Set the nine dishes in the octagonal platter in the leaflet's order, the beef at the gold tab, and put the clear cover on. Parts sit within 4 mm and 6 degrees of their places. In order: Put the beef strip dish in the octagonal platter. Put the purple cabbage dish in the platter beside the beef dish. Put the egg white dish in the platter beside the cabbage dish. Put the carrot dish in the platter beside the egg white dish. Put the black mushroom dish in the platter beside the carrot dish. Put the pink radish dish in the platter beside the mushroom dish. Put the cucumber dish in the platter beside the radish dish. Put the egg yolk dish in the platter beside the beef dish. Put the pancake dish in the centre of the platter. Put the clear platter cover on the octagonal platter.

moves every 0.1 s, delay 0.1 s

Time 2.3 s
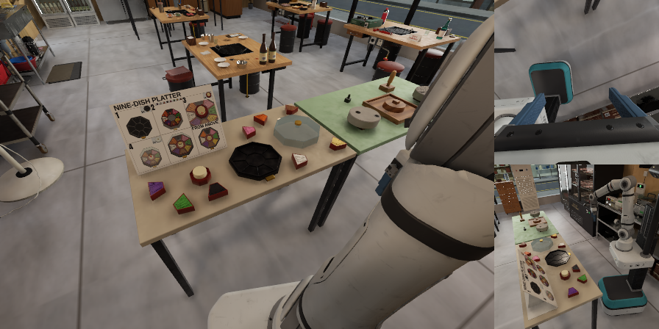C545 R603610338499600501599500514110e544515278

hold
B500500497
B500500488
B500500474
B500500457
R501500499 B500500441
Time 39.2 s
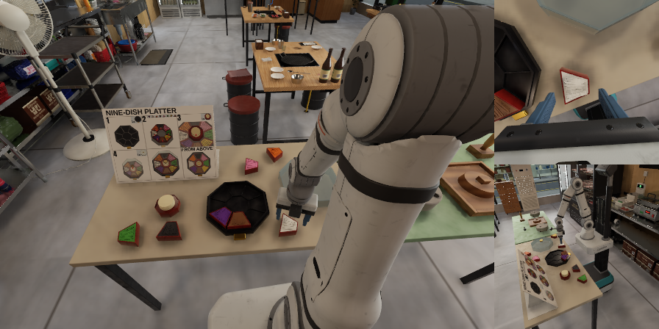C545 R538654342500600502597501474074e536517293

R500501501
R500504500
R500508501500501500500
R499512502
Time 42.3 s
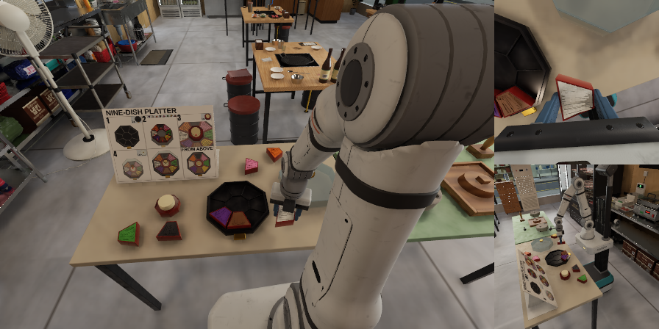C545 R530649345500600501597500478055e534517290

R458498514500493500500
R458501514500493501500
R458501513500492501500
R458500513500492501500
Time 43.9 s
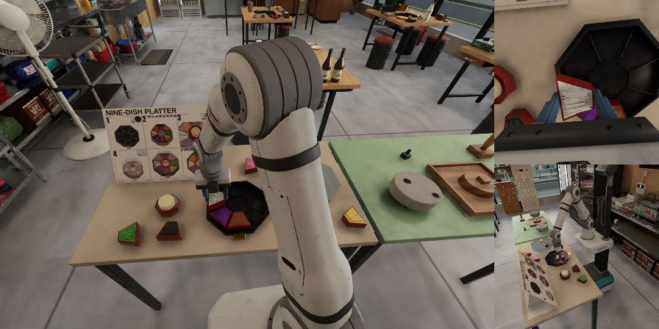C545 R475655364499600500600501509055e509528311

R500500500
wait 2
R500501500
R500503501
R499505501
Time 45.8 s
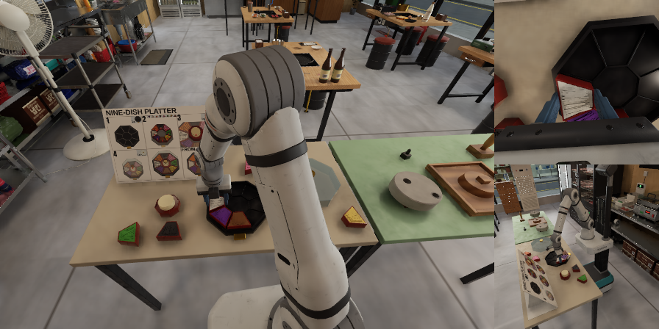C545 R475662364500600501600500509055e506531316

R500502500
R500502500
R500502500
hold
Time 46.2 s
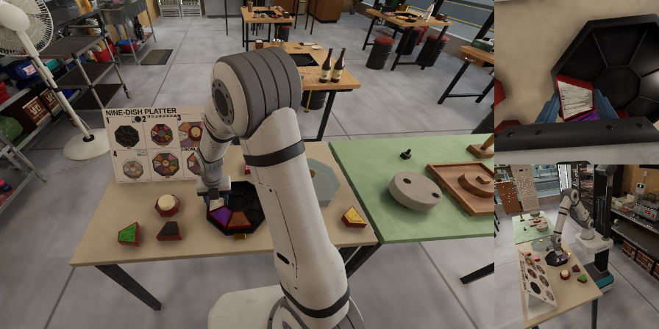C545 R475663364500600501600500509055e505532316

hold
R501501500500500500515
R501501500500500500510
hold
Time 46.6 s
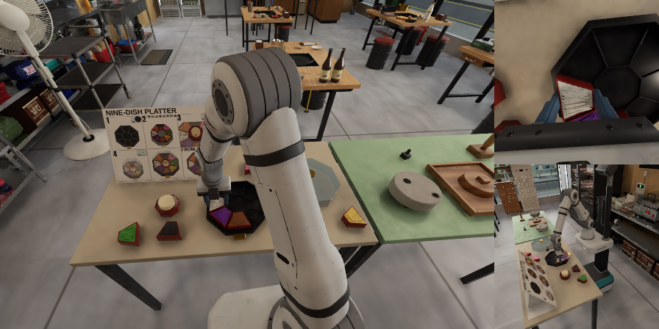C545 R475663364499600501600500509055e506532317

hold
hold
hold
hold
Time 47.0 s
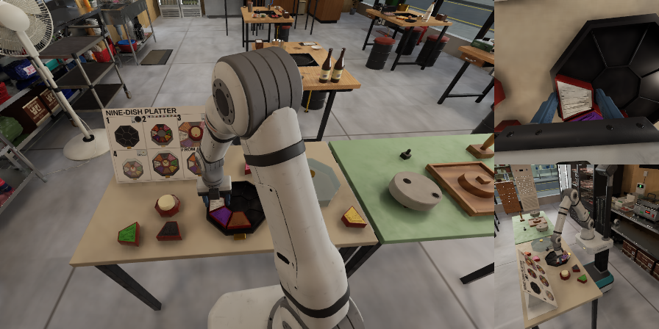C545 R475663364500600501600500509065e505532317

hold
R499494500
R499486500
R501475501
R504469505
R512471515
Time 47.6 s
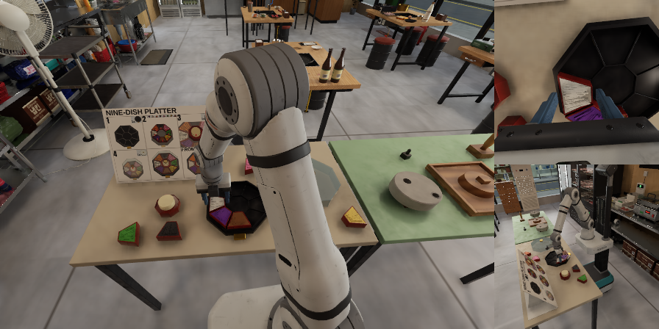C545 R475656365500600501600500509065e509528312

R521478526500499500500
R527488533500497500500
R529495535500496500509
R530500535500496499500
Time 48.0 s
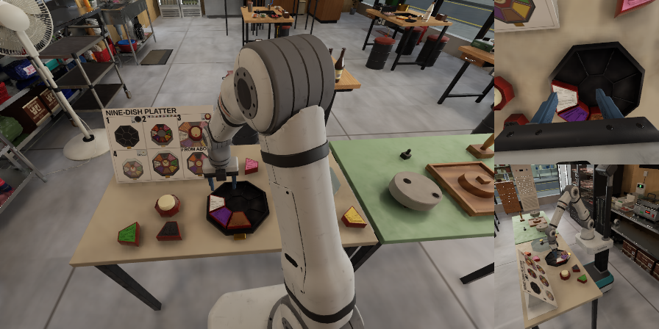C545 R484648376499600501599501512065e515528315

R530501536500496499500
R530500535500495500500
R530500535501495500500
R530500535501495500500
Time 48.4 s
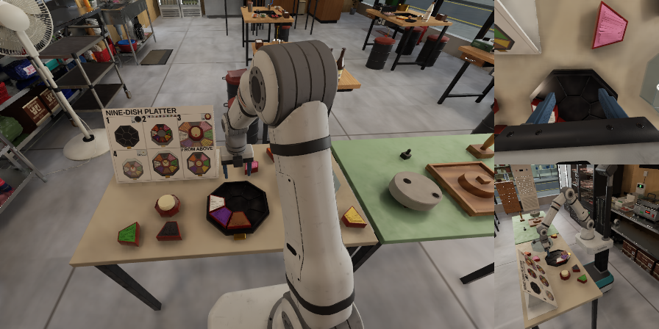C545 R497648390499600501598501518074e519532323

R530500535500494500500
R530500535500494500500
R531499535501495499500
R531500535501495499500
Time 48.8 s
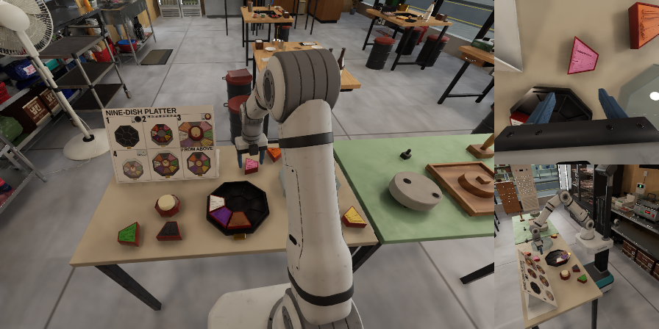C545 R509648405499600501597501526074e524537332

R530501535500495500500
R529501536500495500500
R528500537501495500500
R528500536501496500500
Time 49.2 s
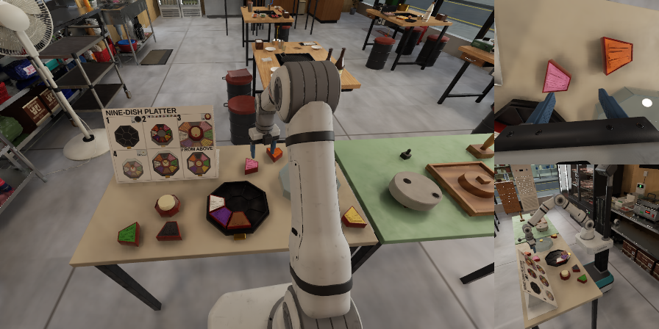C545 R522649420499600501594501533074e530545341

R529502534500497500500
R526504530500497499500
R520507525501497499500
R512511515
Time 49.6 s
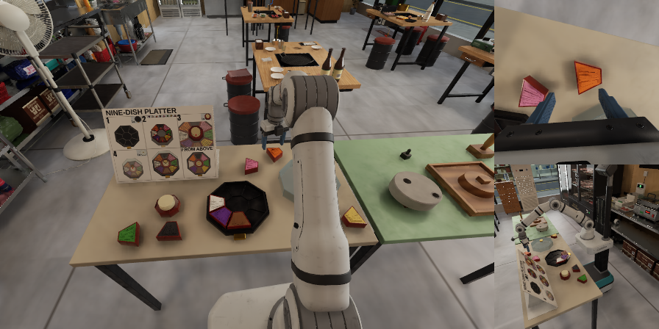C545 R533650433499600501593500538074e534555349

R506514506
R502510501
hold
hold
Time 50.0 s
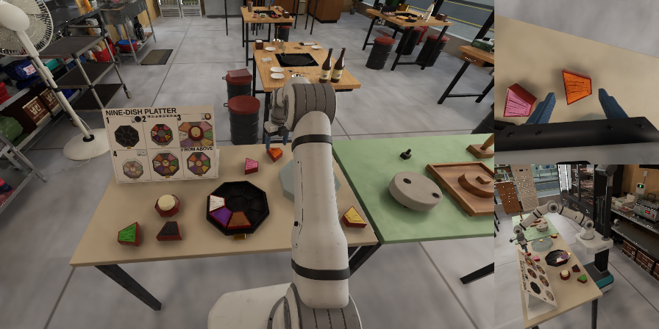C545 R535654436500600502592500539074e535558351

hold
R500503500
R501507501
R502513501
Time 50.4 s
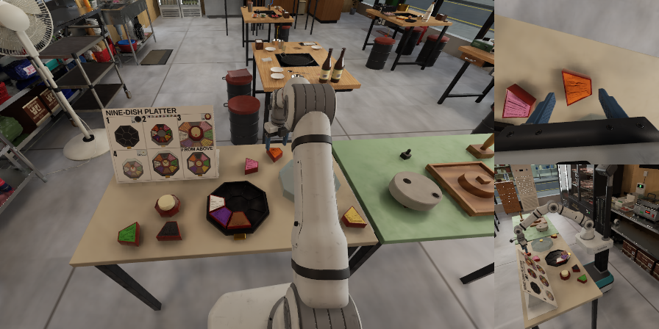C545 R535656436500600502592500538074e535558352

R502515501500499501500
R501517500
R501516500
R501514500499500500500
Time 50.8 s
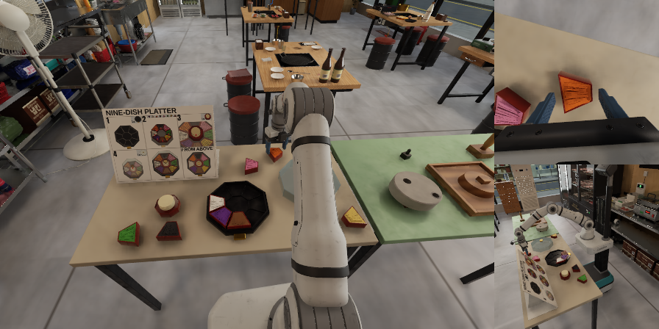C545 R536662436499600501592501539074e536562354

R500510501
hold
R500502500
hold
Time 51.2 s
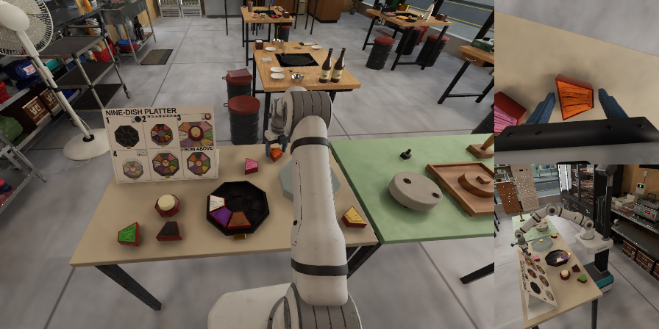C545 R536665437499600501592501539074e536563355

hold
R500499499500500500474
hold
hold
R500500500
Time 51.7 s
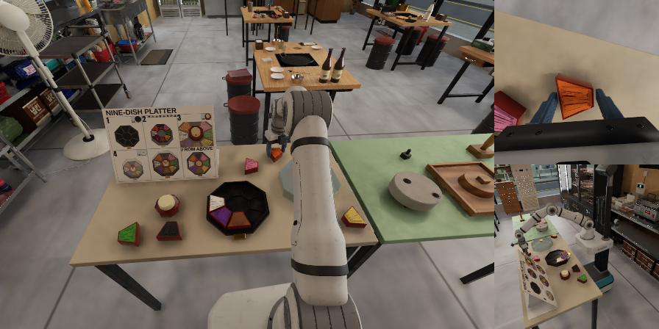C545 R536665436499600501592501539057e536563355

hold
hold
hold
R500500500500500500490
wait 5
R500494500
R499486500
R499475499
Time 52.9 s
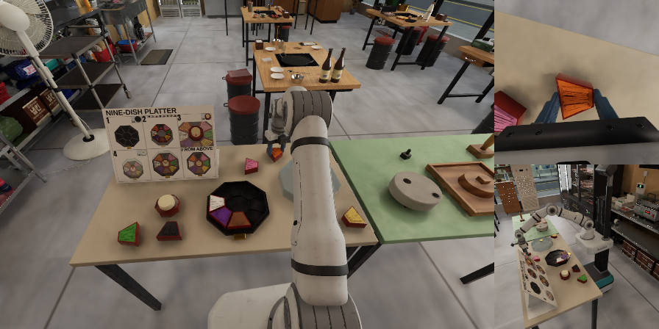C545 R536664436499600501592501539055e536562354

R498469497500501500500
R491467490500505500500
R482471482500509500500
R474481475500513500500
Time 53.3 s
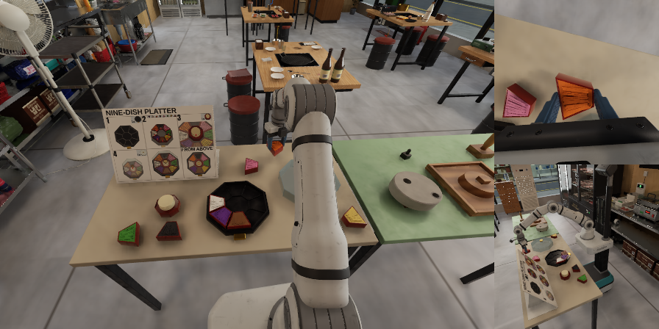C545 R533652434499600501594501535055e534554348

R471492471500515500500
R470499469500517500500
R470499468500518500500
R472500469500518500500
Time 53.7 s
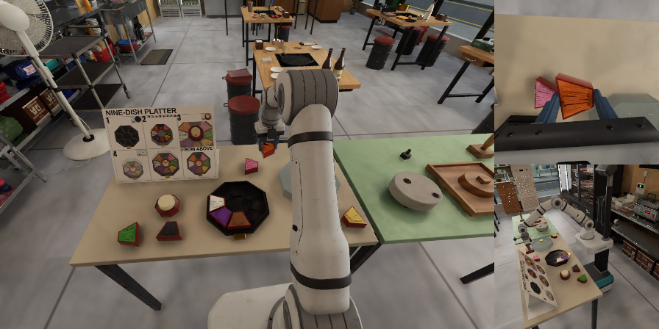C545 R521649422499600502599500513055e528544340

R474500471499518500500
R474501472499518500500
R473500472500518500500
R473500472500518500500
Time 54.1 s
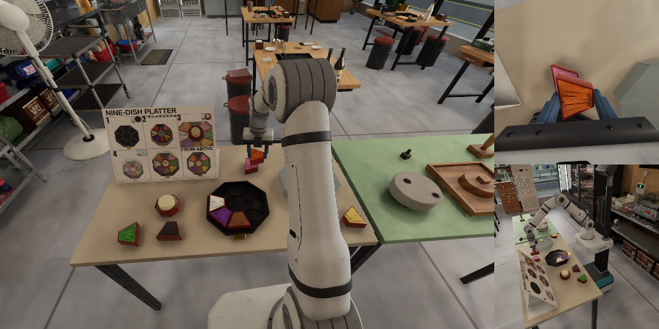C545 R510649410500600501599500487055e523539333

R473499473500518500500
R473499473500517501500
R472498472500517501500
R471498470500518500500
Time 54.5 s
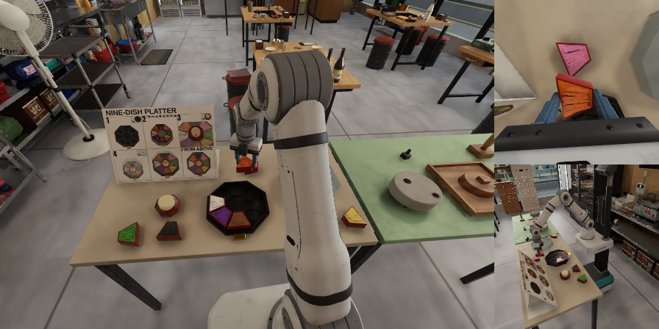C545 R499649399500600502593500462055e519534326

R471499469499517500500
R471500468500515500500
R471501468500513500500
R473504471500509500500
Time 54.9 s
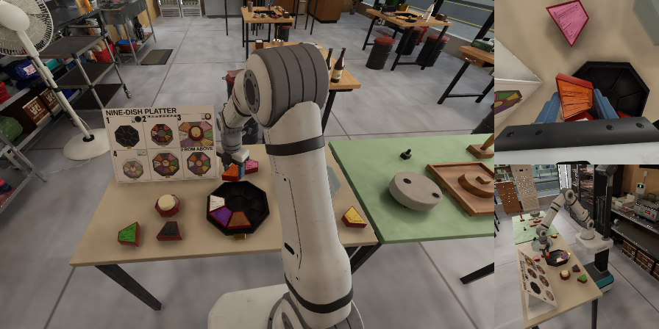C545 R487649386501600502581500441055e513531319

R478509477499506500500
R488513486
R495514494
R499509498
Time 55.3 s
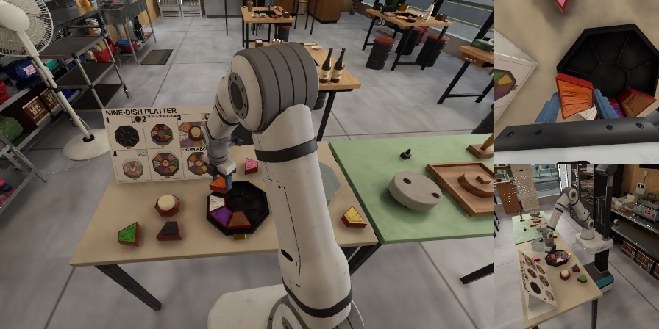C545 R479653378502600501576499436055e510531318

hold
hold
hold
R500501500
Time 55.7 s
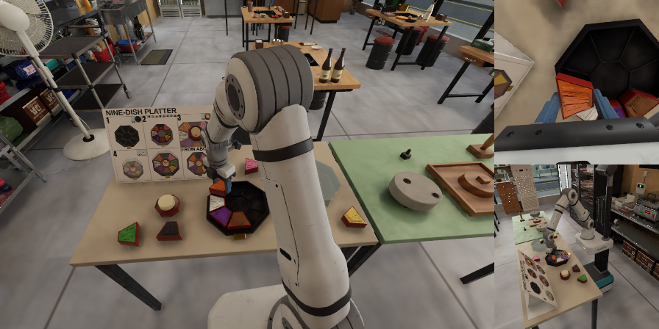C545 R479654377501600501577499436055e509532318

R501503500
R501506500501500501500
R501507501
R501508500
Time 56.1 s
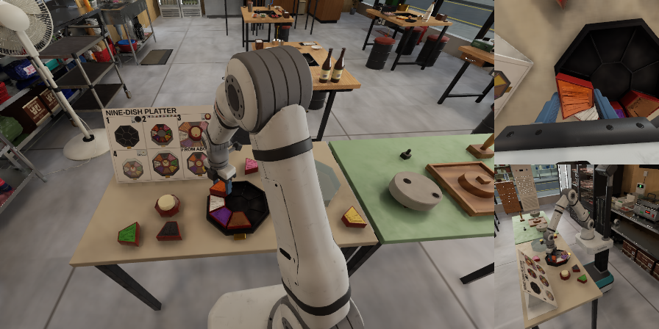C545 R479657378501600502577501436055e509532319

R501509500
R501509500
R500507500
R500505499
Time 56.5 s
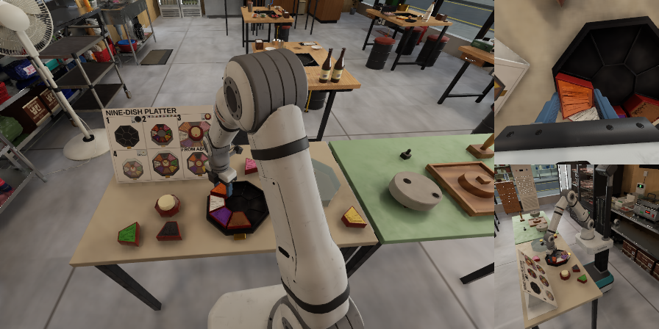C545 R480660378501600502577501436055e508534321

R500504499
R500502499
hold
hold
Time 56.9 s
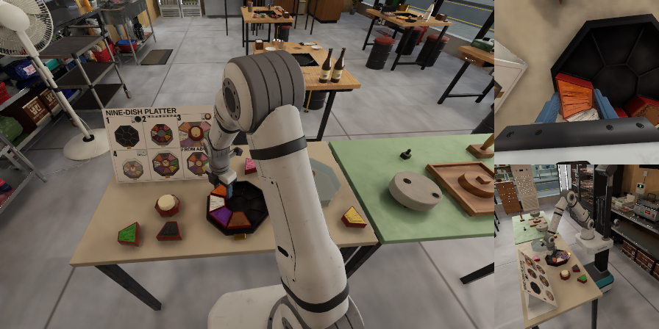C545 R479661377501600502577501436055e508534322

hold
R499500501500499500500
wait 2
R500501500
R500503500
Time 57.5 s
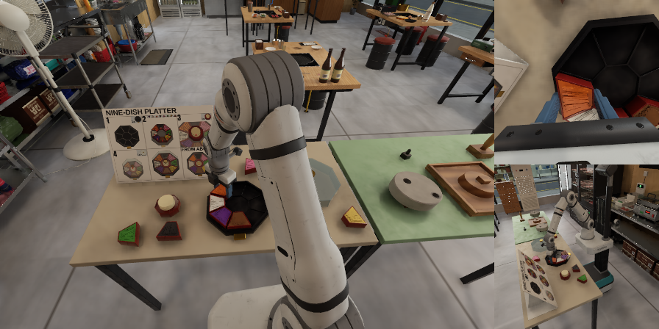C545 R479662378501600502577501436055e508534322

R500504500
R500503499
hold
hold
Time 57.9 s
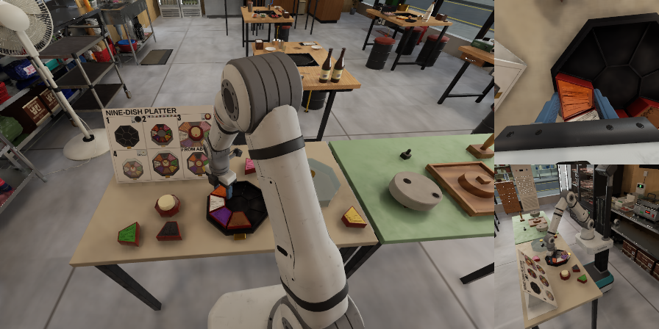C545 R479663378500600502577501436055e507535323

hold
R500500500500500500515
R500500500500500500510
hold
hold
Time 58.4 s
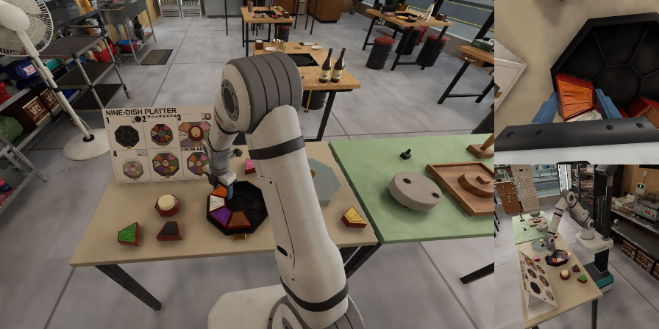C545 R479663378500600502577501436065e507535323

R500500500
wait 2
R500493500
R500484500
R499474498500501500500
R495469494500503500500
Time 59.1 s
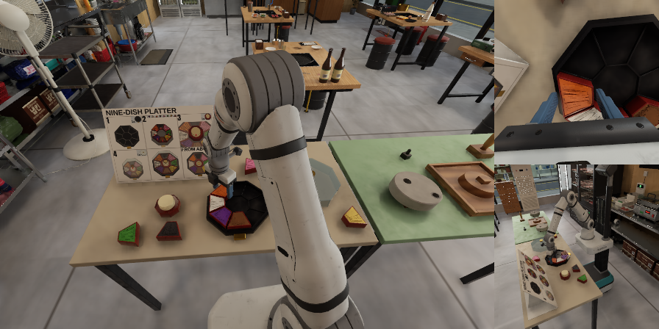C545 R479659377501600502577501436065e509532320

R486472486500508500500
R476480478500513500509
R471489474500516500500
R471496473499517500500
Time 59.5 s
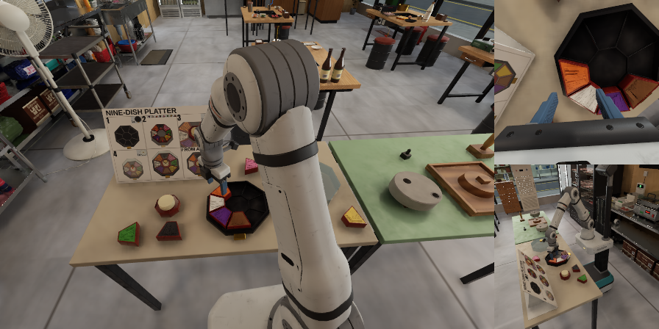C545 R472649371501600502568501426068e508528311

R472500474499517500500
R473501476500517501500
R473500477500517501500
R474500477500517500500
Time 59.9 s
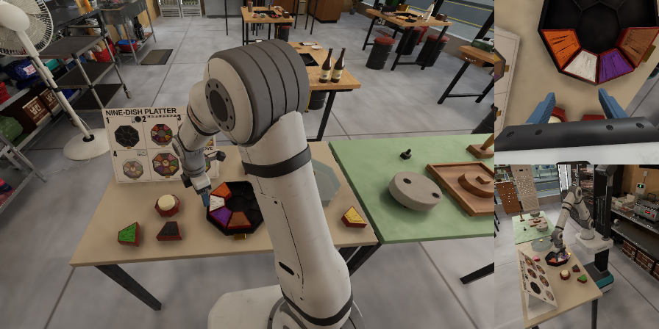C545 R461649361501600502547501412074e504528307

R474500476499517500500
R473500475500517501500
R472500474500517501500
R471500472500517500500
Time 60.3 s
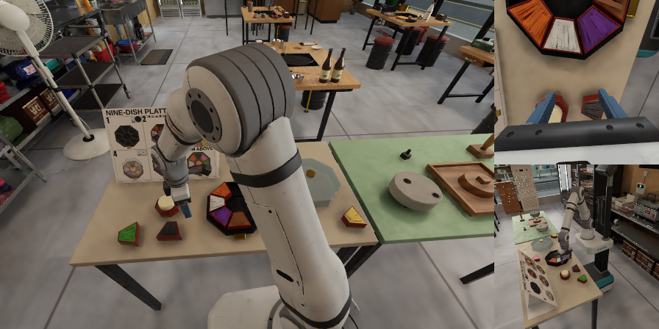C545 R450649350501600502524501403074e499528302

R472503474499514500500
R476506477499511500500
R485511486500507501500
R493514494500504501500
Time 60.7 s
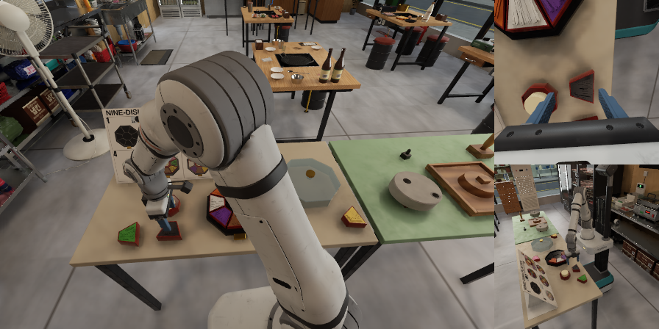C545 R439650340502600501506501400074e493529300

R499510499
hold
R500500500
hold
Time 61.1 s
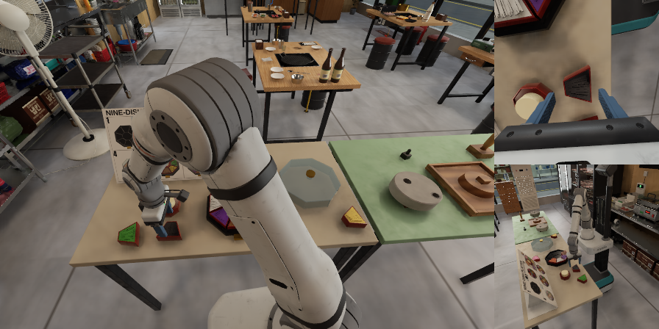C545 R438654340501600501503501400074e492530301

hold
R500503500
R501507499
R501513498
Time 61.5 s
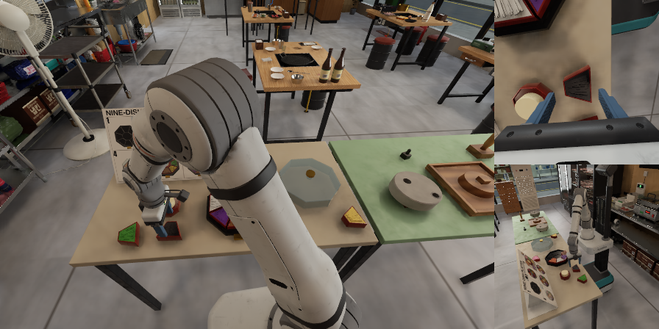C545 R438655340501600501503501400074e491531301

R501517498
R501518498500499499500
R500517499
R500514500500500500500
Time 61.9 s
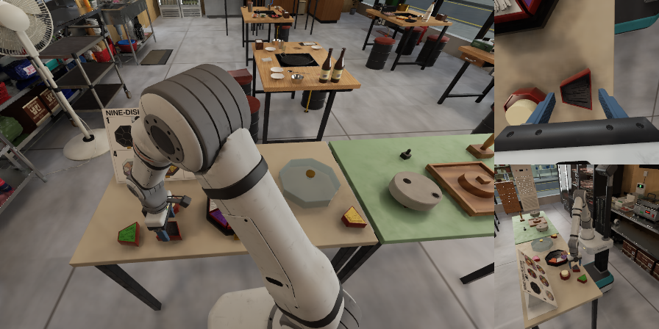C545 R439661339502600501504500400074e487534303

R500510501
R501505500
hold
R500500500
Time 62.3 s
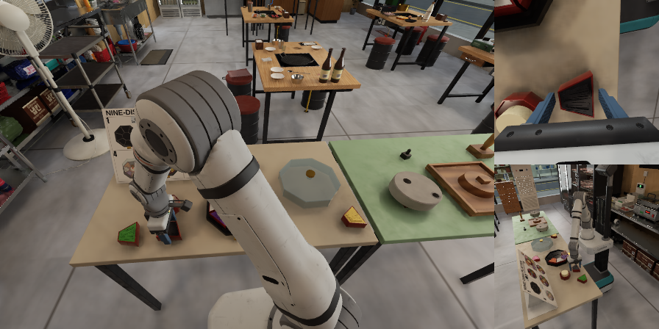C545 R439665339501600500504500400074e486535304

hold
R500500500500500500474
R500500500
hold
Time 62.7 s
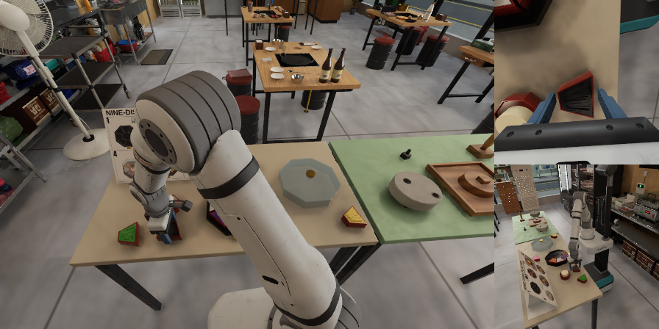C545 R439665339501600500504500400063e486535305

hold
hold
hold
hold
R500500500500500500490
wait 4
R500493500
R500486500
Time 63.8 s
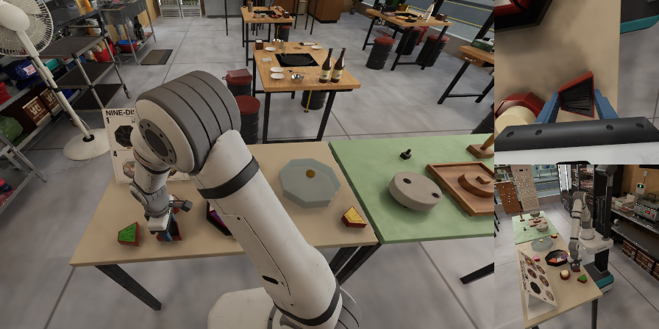C545 R439664339501600500504500400055e486535304

R501477500500498500500
R501472501500496500500
R503472503500490500500
R506476504500485500500
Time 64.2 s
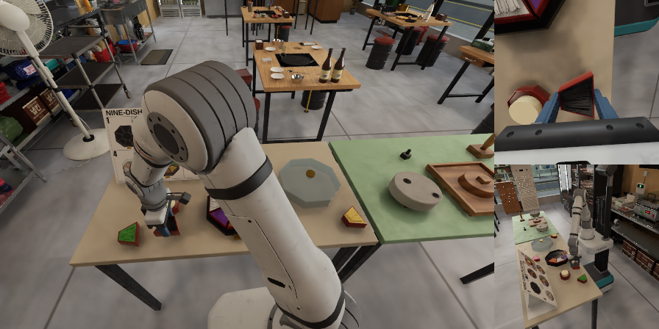C545 R439654340501600501511501401055e492530301

R509483507500482500500
R512488509499481500500
R512493510500481500500
R512497510500482499500
